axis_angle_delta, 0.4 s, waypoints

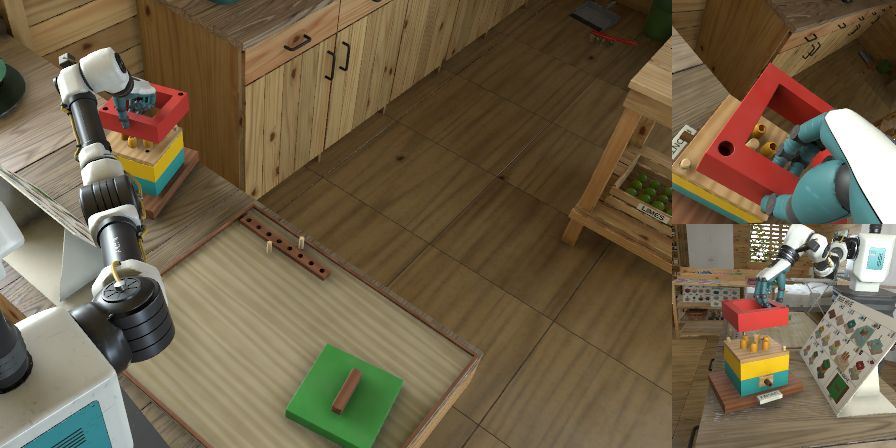R 632 -544 262, 3 5 -100, 47 -88 -3, 19, tips 15 26 127, 23 60 123, 4 60 120, -10 40 66, -22 39 59. Base. Camera -550 62 1288, 45 -53 -72, -68 -72 10

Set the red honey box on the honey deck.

position: -0.2 0.1 0.2; rotation: -0.91 -0.06 -0.42 0.3; gripper: 0.4; thumb: 0.1 2.7 -0.8; index: -0.2 -1.2 -0.5; middle: 0.1 -1.1 -0.6; ring: 0.0 0.0 -0.1; little: 0.0 0.0 -0.1
base: 1.7 -0.3 -0.3
